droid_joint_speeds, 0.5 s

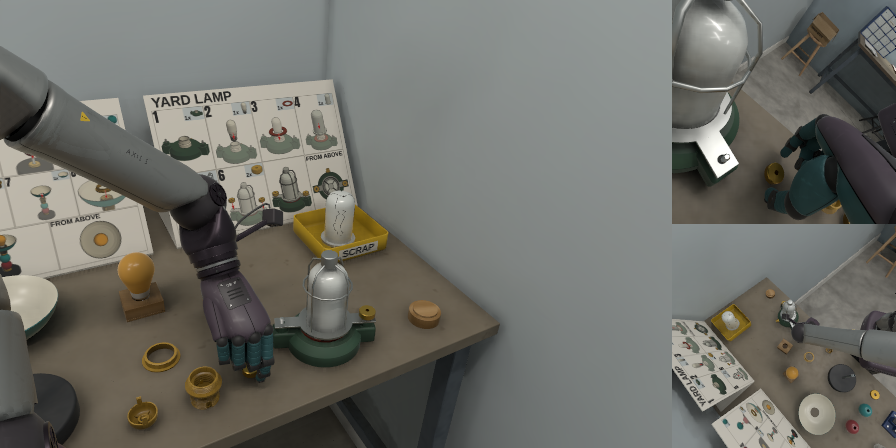R joints -59 50 -49 107 9 62 124, 413 50 26, 0 0 -100, -43 -90 0, 26, tips 15 18 125, 15 75 126, 6 44 74, -10 40 66, -21 39 59. Torso joints 587. Camera 6 -278 558, 77 39 -50, 48 -87 6

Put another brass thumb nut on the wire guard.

[0.01, 0.02, 0.02, 0.00, 0.02, -0.02, 0.01, 0.75, 0.000, 0.000, 0.000, 0.001, -0.003, 0.000, 0.000, 0.000, 0.002, 0.000, 0.000, 0.000, 0.000, 0.000, 0.000, 0.000]
